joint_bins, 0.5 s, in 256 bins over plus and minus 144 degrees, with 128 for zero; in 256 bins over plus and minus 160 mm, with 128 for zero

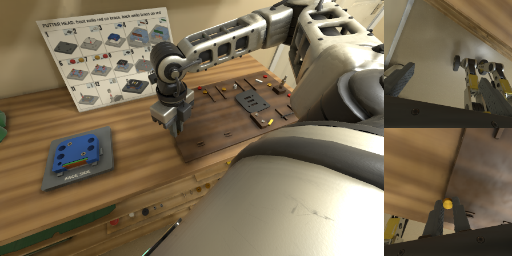R joints 94 61 -104 129 -95 81 59, 335 -219 70, 0 0 -100, 15 -99 0, 16. L joints 107 84 -84 125 -75 108 -140, 310 342 224, 0 0 -100, -7 -100 0, 110. Torso joints 417. Base. Head -44 51. Camera 95 -53 435, 46 -43 -78, -69 -72 0

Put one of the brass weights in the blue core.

127 107 130 113 131 128 133 0 128 128 128 128 128 128 128 255 130 128 128 128 128 128
